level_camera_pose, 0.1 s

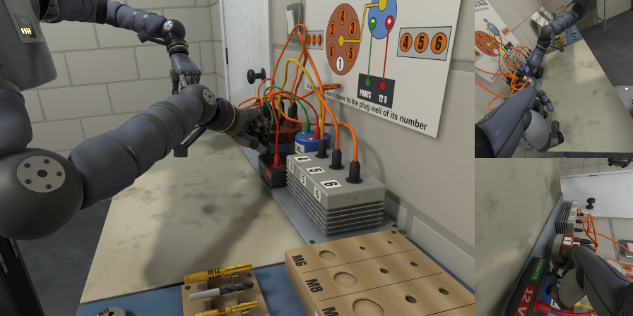R 59 257 671, 76 65 -1, 1 1 100, 0, tips 18 36 108, 18 56 110, 7 45 63, -10 43 56, -22 42 51. L -183 179 946, -15 98 -10, -53 0 85, 11, tips 17 -29 106, 18 -65 107, 7 -44 74, -10 -40 66, -22 -39 59. Base. Camera 321, -2 37 93, 100 6 0
R515564418576565499501501600000t500500500i500500500m500500500r500500500l500500500 L454545487485598490447500585011t500500500i500500500m500500500r500500500l500500500 B500500500

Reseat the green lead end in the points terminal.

R514563418576564499501500600000t503524481i506475479m500500501 L454545486485598490447500585011m500500499
